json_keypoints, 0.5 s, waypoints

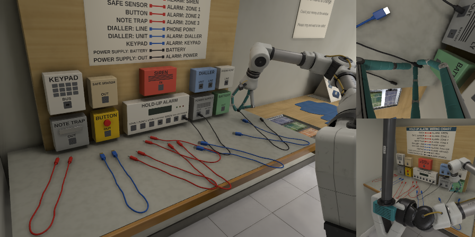R 616 -299 77, 31 -14 -94, 86 -37 34, 15, tips 0 -19 167, 10 5 201, -10 5 201. Base. Camera -26 717 495, 67 -63 -39, -67 -74 5
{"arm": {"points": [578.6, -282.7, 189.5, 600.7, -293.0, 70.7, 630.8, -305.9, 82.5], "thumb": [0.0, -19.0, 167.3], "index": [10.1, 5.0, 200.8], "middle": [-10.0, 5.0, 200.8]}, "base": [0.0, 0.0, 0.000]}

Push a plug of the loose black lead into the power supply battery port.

{"arm": {"points": [625.0, -196.7, 181.1, 655.5, -201.5, 64.6, 675.2, -204.9, 71.9], "thumb": [0.0, -18.6, 167.5], "index": [-1.9, 3.0, 197.3], "middle": [1.9, 2.5, 197.0]}, "base": [0.1, 0.0, 0.000]}
